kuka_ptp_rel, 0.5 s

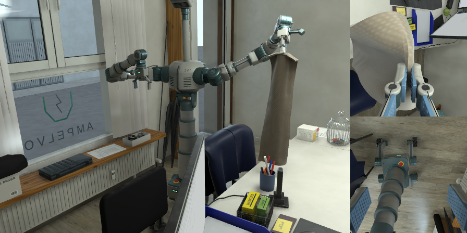R joints 94 36 -61 119 -72 115 -93, 360 -130 1174, 0 0 -100, 0 -100 0, 96. L joints 48 124 -20 73 120 -83 57, 262 713 1401, 68 13 -72, 73 -15 67, 4. Torso joints 394. Base. Camera 1949 1033 1539, -83 -48 -27, -49 87 -4

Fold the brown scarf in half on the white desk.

L: PTP_REL {A1 -5.80, A2 5.99, A3 0.57, A4 -12.40, A5 -2.17, A6 -19.08, A7 -17.42}
L: GRIP(0.0)
